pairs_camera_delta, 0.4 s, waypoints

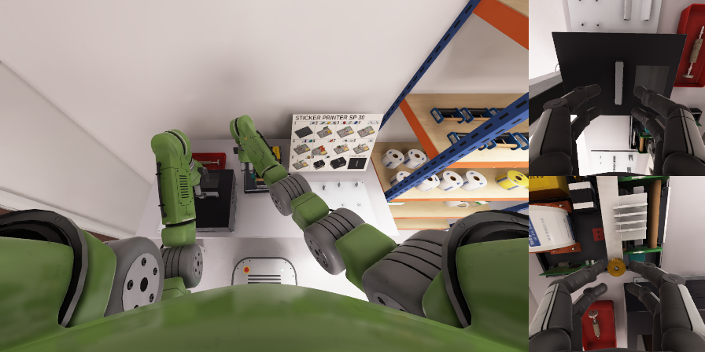R -78 -50 858, 0 50 87, -1 87 -50, 32, tips 18 -24 146, 18 24 146, -18 23 146, -18 -23 146. L -252 43 696, 0 50 87, 0 -87 50, 46, tips 18 31 147, 18 -31 147, -18 -31 146, -18 31 147. Base. Head 0 60. Camera 827, 0 -50 -87

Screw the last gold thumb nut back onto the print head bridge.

R: position x=+3 y=+8 z=-4 rotation rx=-0.1 ry=-12.1 rz=-21.4 grip=-1 thumb thumb_x=+0 thumb_y=+0 thumb_z=+0 index index_x=+0 index_y=+0 index_z=+0 middle middle_x=+0 middle_y=+0 middle_z=+0 ring ring_x=+0 ring_y=+0 ring_z=+0 | L: grip=+1 thumb thumb_x=+0 thumb_y=-1 thumb_z=+0 index index_x=+0 index_y=+0 index_z=-1 middle middle_x=+0 middle_y=+0 middle_z=+0 ring ring_x=+0 ring_y=+0 ring_z=+0 | base forward=+0 left=+0 turn_left=+0.0
